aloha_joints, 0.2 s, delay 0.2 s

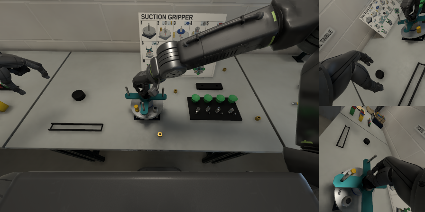R joints 116 22 -115 119 76 -36 48, 412 69 132, 0 1 -100, 50 87 0, 0, tips 24 47 94, 14 57 105, 5 37 57, -8 35 49, -18 34 45. L joints 125 102 -99 121 100 -79 -3, 380 402 221, 0 0 -100, -91 42 0, 64, tips 12 -1 105, 20 -78 105, 5 -78 105, -9 -34 56, -18 -33 50. Torso joints 686. Base. Head 0 57. Camera 122 9 493, 54 0 -84, 0 -100 1
[2.183, 1.784, -1.722, 2.120, 1.740, -1.373, -0.056, 0.79, 0.012, -0.001, 0.105, 0.020, -0.078, 0.105, 0.005, -0.078, 0.105, -0.009, -0.034, 0.056, -0.018, -0.033, 0.050, 2.033, 0.380, -2.001, 2.082, 1.335, -0.631, 0.844, 0.00, 0.024, 0.047, 0.094, 0.014, 0.057, 0.105, 0.005, 0.037, 0.057, -0.008, 0.035, 0.049, -0.018, 0.034, 0.045, 0.686, 0.000, 0.000, 0.000, 0.001, 0.999]

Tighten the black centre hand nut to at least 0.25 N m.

[2.181, 1.788, -1.725, 2.109, 1.743, -1.371, -0.070, 0.80, 0.012, -0.001, 0.105, 0.019, -0.078, 0.105, 0.005, -0.078, 0.105, -0.009, -0.034, 0.056, -0.018, -0.033, 0.050, 2.034, 0.381, -2.003, 2.078, 1.340, -0.638, 0.837, 0.58, 0.009, -0.005, 0.102, 0.013, 0.069, 0.105, 0.005, 0.036, 0.062, -0.008, 0.034, 0.053, -0.018, 0.034, 0.047, 0.686, 0.000, -0.001, -0.002, 0.001, 0.999]
